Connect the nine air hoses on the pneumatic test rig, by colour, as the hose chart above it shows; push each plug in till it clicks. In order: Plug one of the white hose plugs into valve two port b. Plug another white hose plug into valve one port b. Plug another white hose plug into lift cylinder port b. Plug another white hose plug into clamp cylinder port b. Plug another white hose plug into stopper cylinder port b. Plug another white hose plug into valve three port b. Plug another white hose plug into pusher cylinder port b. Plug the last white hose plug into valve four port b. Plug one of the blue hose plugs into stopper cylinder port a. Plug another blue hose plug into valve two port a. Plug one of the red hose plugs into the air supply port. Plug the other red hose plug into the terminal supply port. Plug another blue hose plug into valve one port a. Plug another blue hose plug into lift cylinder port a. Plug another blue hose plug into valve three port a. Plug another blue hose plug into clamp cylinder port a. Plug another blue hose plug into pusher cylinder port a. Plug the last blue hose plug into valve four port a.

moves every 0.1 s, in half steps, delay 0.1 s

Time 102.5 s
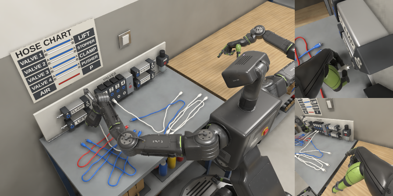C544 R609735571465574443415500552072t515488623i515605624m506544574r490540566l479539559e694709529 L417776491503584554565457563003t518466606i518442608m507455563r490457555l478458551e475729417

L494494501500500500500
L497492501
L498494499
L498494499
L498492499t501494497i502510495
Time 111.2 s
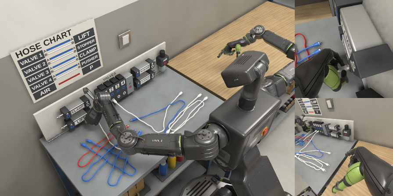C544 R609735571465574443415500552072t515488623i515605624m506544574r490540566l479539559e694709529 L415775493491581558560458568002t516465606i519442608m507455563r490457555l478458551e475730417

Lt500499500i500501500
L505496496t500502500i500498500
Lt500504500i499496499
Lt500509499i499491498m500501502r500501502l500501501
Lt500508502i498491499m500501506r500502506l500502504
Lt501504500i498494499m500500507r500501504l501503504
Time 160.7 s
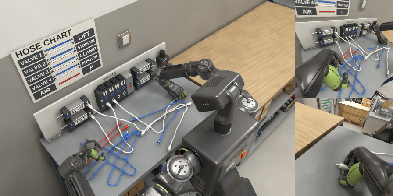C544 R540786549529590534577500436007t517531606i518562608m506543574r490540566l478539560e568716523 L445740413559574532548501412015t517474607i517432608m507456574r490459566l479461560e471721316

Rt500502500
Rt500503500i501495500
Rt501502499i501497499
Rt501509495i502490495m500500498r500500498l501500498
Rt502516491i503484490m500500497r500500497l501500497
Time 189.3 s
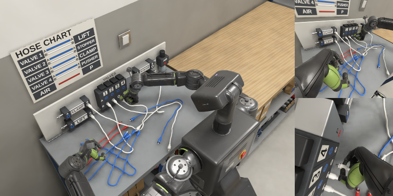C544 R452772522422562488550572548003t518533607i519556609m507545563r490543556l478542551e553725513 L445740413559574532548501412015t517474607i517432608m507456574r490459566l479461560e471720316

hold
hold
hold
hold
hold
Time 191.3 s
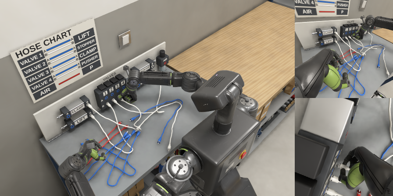C544 R450773524426565481552572546003t517533607i519556609m507545563r490543556l478542551e548724509 L445740413559574532548501412015t517474607i517432608m507456574r490459566l479461560e471720316

R502490504
R503492507
R503492507
R501494506
R499498502
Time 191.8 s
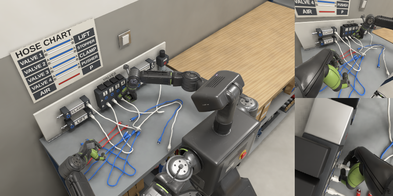C544 R451771525426565481552572546003t517533607i519556609m507545563r490543556l478542551e548723509 L445740413559574532548501412015t517474607i517432608m507456574r490459566l479461560e471720316

R499500502
hold
hold
R498496503
R494496505
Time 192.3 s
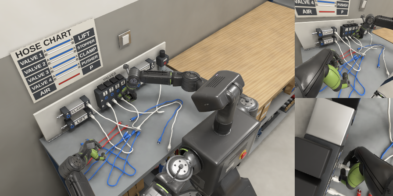C544 R450771525426565482552572546003t517533607i519556609m507545563r490543556l478542551e547723509 L445740413559574532548501412015t517474607i517432608m507456574r490459566l479461560e471720316

R491494506
R492492509
R488490514
R484490516
R487494513
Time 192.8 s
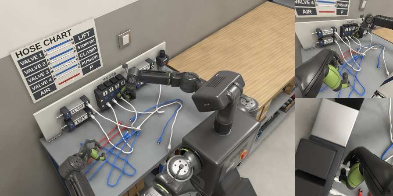C544 R449771526427565481552572546002t516533607i518556609m507545563r490543556l478542551e544723505 L445740413559574532548501412015t517474607i517432608m507456574r490459566l479461560e471720316

R490496510
R492498509
hold
hold
R497498505505504503500
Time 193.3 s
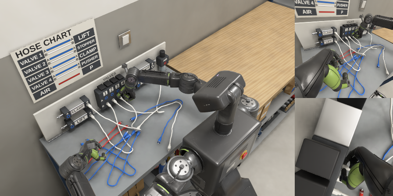C544 R448771527426565482552572546002t515534606i518557609m507545563r490543556l478542551e544723505 L446740413559574532548501412015t517474607i517432608m507456574r490459566l479461560e471720316

R504500501507508507500
R506500499507508507500
R507500497507508507500
hold
R506500499502502501500
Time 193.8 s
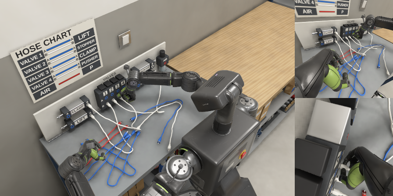C544 R448771526422562491551572547002t517533607i519556609m507545563r490543556l478542551e548724510 L445740413559574532548501412015t517474607i517432608m507456574r490459566l479461560e471720316

hold
hold
Rt501513493i503483490
Rt500505498i501494497
R503498499t500499500i500501500
R503498499t500496501i500503500
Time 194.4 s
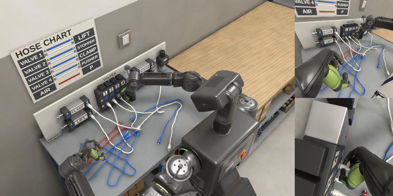C544 R449771526422562491552572547003t517533607i519557610m507545563r490543556l478542551e549724510 L445740413559574532548501412015t517474607i517432608m507456574r490459566l479461560e471720316

Rt500495501i499505499
Rt499490500i498513498m500499505r500498504l501498502
Rt500491500i499510498m500500506r500499503l501498506
Rt500499498i499506498m500500506r500498507l500499504
Ri500500499m500500506r500500504l500499503
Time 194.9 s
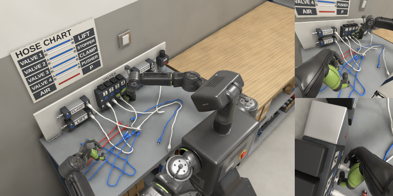C544 R449772526422562491552572547020t516522608i517569608m507544568r490542559l479540555e549724510 L445740413559574532548501412015t517474607i517432608m507456574r490459566l479461560e471720316

Rr500499503l500500502
R503494499m500499504r500500502
R506492499r500500502l500500502
R512486496r500500502
R524474490500498500500r500500502l500500502e521482519
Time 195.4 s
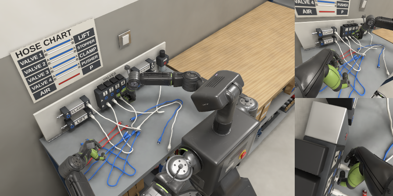C544 R449771526422562491552572547015t517526606i517568607m507544574r490541564l478539558e550724511 L445740413559574532548501412015t517474607i517432608m507456574r490459566l479461560e471720316

R533462484501496498500
R541450482503486495500r500499501l501500501
R545444480507472490500r500499501
R545448480513456485500
R544458479516444480500
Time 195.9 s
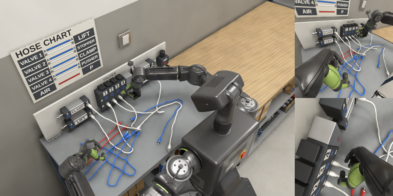C544 R459759521427566483547567557015t517526606i517568607m507544574r490540566l479539559e558716518 L445740413559574532548501412015t517474607i517432608m507456574r490459566l479461560e471720316

R542474478522436479500
R541490475524434480500e525478513
R544498475526434484500
R547502474526434486500
R545504473528434490500
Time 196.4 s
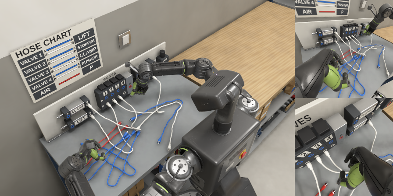C544 R472756514458583464511544589015t517526606i517568607m507544574r490540566l479539559e566711522 L445740413559574532548501412015t517474607i517432608m507456574r490459566l479461560e471719316

R544502472529436493500
R545498470531434494500e540486516
R546496471530434499500e543486515
R546500471529436503500e554492517
R545512473528440505500
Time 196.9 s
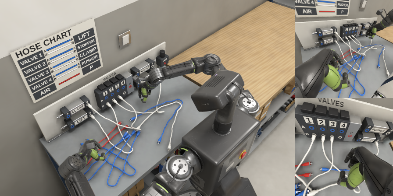C544 R484757507482594472456518588015t517526606i517568607m507544574r490540566l479539559e578709527 L445740413559574532548501412015t517474607i517432608m507456574r490459566l479461560e471720316

R540528474524446504500
R535542478518456505500
R525538485511470505500
R515524493507484505500
R507510497503492502500
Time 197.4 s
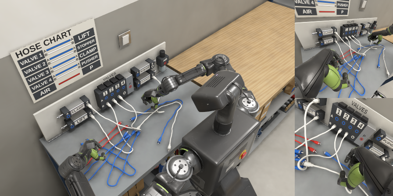C544 R493766502487598484424501565015t517526606i517568607m507544574r490540566l479539559e588714530 L445740413559574532548501412015t517474607i517432608m507456574r490459566l479461560e471720316

R503500499500498500500
R503498499
hold
Ri500500501
Rt501498504i499503506
Rt501488514i498515515
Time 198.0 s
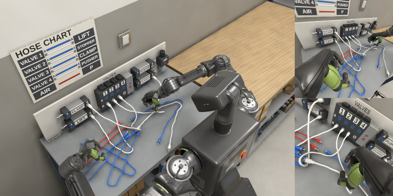C544 R494766502487598484423500563016t517526607i517569609m507544574r490540566l479539559e588714530 L445740413559574532548501412015t517474607i517432608m507456574r490459566l479461560e471720316

Rt502475518i498529516
Rt498467512i499532509
Rt498474504
hold
Rt499494499i501502500
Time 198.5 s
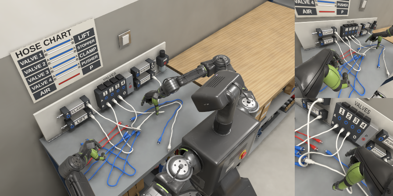C544 R494766502487598484423500563069t516490624i515605624m507544574r490540566l479539559e588714530 L445740413559574532548501412015t517474607i517432608m507456574r490459566l479461560e471720316

Ri500501500
hold
Rt500505501i500495501
R499504497t500511501i500489501
R496512492t499513501i500484501
R492520487t500513500i500487500
R489526485t500512500i500487500
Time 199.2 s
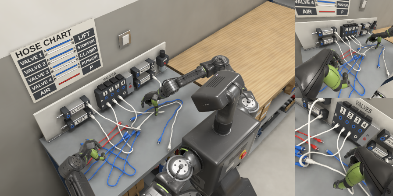C544 R492769500487598484423500563050t515501624i515590625m507544574r490540566l479539559e586716529 L445740413559574532548501412015t517474607i517432608m507456574r490459566l479461560e471720316

R489528485t500513500i500487500
R490530483t500513500i500487500
R493534488t500512500i500488500e482516495
R499534494t500510500i500489500e492518497
R501530498t500509500i500496500e498518499
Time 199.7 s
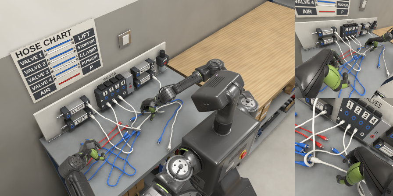C544 R489778497487598484423500563023t515519624i515571625m507544574r490540566l479539559e581721528 L445740413559574532548501412015t517474607i517432608m507456574r490459566l479461560e471720316

R503520499t500508500i500496500e498512499
R503512499t500502499i500495499e500508500
Rt501511497i502484496m500500498r500500498l500500498e500502500
Rt500504499i500496499m499500500r500500499l500499500 Le499506502
Rt501512498i501493498m500500498r500500498l500500498
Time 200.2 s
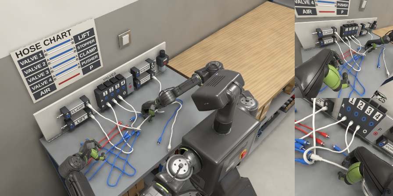C544 R489782497487598484423500563005t516531623i516558623m507544573r490540565l479539558e581723528 L445740413559574532548501412015t517474607i517432608m507456574r490459566l479461560e471720316

Rt499499502i499503503m500500501r500500501l500500501
Rt499499501i499502502m500500501
Rt499499502i499502502
R503498499t499503500i500496500
Rt500504500
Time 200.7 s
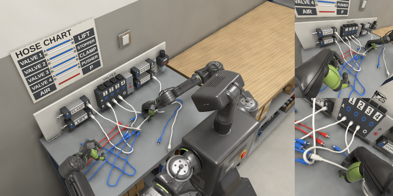C544 R489781497487598484423500563004t515533624i515561626m506543574r490540566l479539559e581723528 L445740413559574532548501412015t517474607i517432608m507456574r490459566l479461560e471720316

Rt500505500i501495500
Rt500504500i500495500
Rt500504500i501495500
Rt500504500i501495500
Rt500504500i501495499
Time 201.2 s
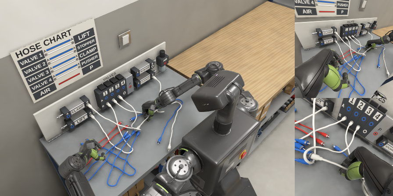C544 R489781497487598484423500563000t515538624i517554626m506543574r490540566l479539559e581723528 L445740413559574532548501412015t517474607i517432608m507456574r490459566l479461560e471720316

Rt500505500i501494499
Rt500507499i501494498
Ri500497499
R504498501t501515494i502485494m500500499r500500499l500500499
R510496507t503526488i505473487m500500497r500500497l500500497
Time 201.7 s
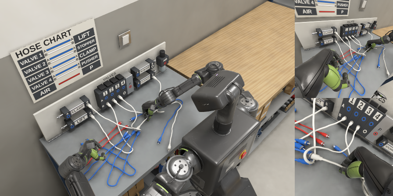C544 R489781497487598484423500563000t515541625i516554626m506544574r490540566l479539559e581723528 L445740413559574532548501412015t517474607i517432608m507456574r490459566l479461560e471720316

R518494512t504533483i507466482l501500497
R534488521i507467482m500500497r500500497e539488510
R551484525t504532483m500500497r500500497l501501498e551482511
R561484510m500500497l501501498
R565488486498502499500m500500497r500500497l500500498
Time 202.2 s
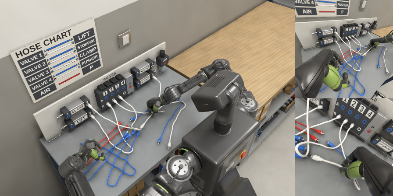C544 R500779501487598484423500563000t515541624i516552626m506544569r490540561l479540555e592721530 L445740413559574532548500412015t517474607i517432608m507456574r490459566l479461560e471721316

R555492465500506500500m500500497r500500497l500500498
R545506456500508500500m500500497l500500498
R529512464500508500500m500500497r500501498l500501498
R517510478500506500500m500500497l500501498
Rm500501498r499501498
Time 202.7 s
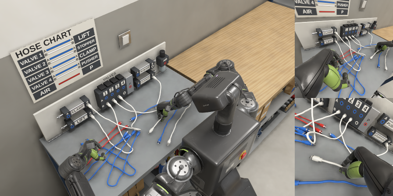C544 R510780492485598485427500568000t515541624i517552626m506544565r491541558l479541552e595723530 L445740413559574532548501412015t517474607i517432608m507456574r490459566l479461560e471721316

R506500499498502499500m500501498r499501499l500501499
hold
R502498501500500500500r500502499
Rt504532484i507468482r500501499
Rt503521490i504479489m500500503r500500501l500500501
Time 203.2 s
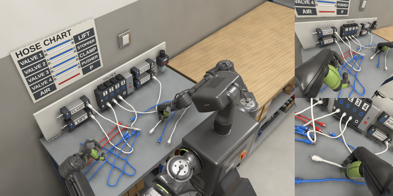C544 R510780492486598484427500569000t515541624i517552626m506545563r490542556l478542551e595723530 L445740413559574532548501412015t517474607i517432608m507456574r490459566l479461560e471721316

Rt501500498i501500498m500499506r500499504l500499503
Rt500485500i499516500m500499510r500500506l501498507
Rt500482500i498519500m500499508r500499505l501498506
Rt500482501i498518500m500500505r500500502
Rt500492500i499507500m500500502r500500502l500499502
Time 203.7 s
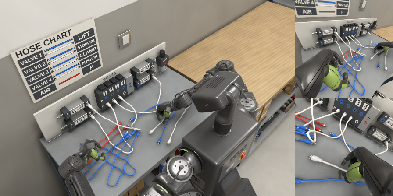C544 R510780492486598484427500569015t515526624i516569625m506543573r490541562l479539558e595723530 L445740413559574532548501412015t517474607i517432608m507456574r490459566l479461560e471721316

Rt500498500i500501500m500500501r500500502l500500502
Rt500501500
Rr500500502
R503496499
R503486499r500499501
R503468499r500499501e497474501
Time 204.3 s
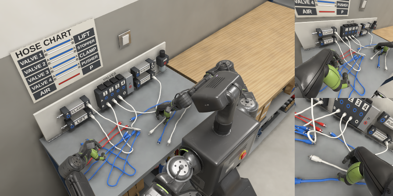C544 R510779492486598484427500569018t515524624i516570625m506543574r490541565l479539560e595723530 L445740413559574532548501412015t517474607i517432608m507456574r490459566l479461560e471721316

R503444499 Le501494498
R503428499
R502420501
R504422501
R503436502
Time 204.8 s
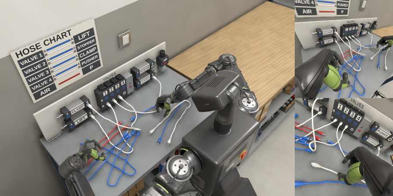C544 R510761492486598485427500569018t515524624i516570625m506543574r490540566l479539560e596711531 L445740413559574532548501412015t517474607i517432608m507456574r490459566l479461560e471720316

R502458501
R502480501
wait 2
R503498499i499499500
Rt499496501i499504501
Rt499486502i499516502
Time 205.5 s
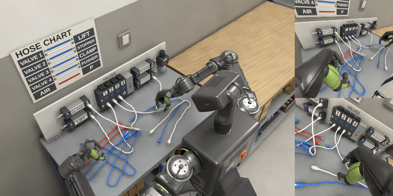C544 R510755492486598484427500569018t515524624i515570625m506543574r490540566l479539560e596708530 L445740413559574532548501412015t517474607i517432608m507456574r490459566l479461560e471720316

Rt500473501i500528500
Rt500469498i500529497
Rt501477497i501520497
hold
hold
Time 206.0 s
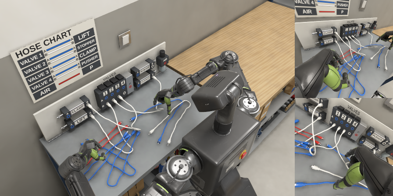C544 R510755492486598484427500569068t515490624i515604624m506543574r490540566l479539560e596708530 L445740413559574532548501412015t517474607i517432608m507456574r490459566l479461560e471720316

hold
R497506493498500503500
R491516484494498505500t500510501i500495501
R482536470488496511500t500516500i500489501
R474554460484494516500t500515498i500487501
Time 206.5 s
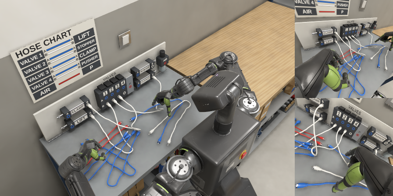C544 R508758490483597481427500568064t516493624i515602625m506543574r490540566l479539560e595713530 L445740413559574532548501412015t517474607i517432608m507456574r490459566l479461560e471720316

R470568455483494518500t500511493i500487494
R473570457483496518500t500511486i500487487e482562495
R483552471488498511500t500510485i500487483e491546496
R493530485493498507500t501512489i501489488e498530496
R498510496t501512495i501490495
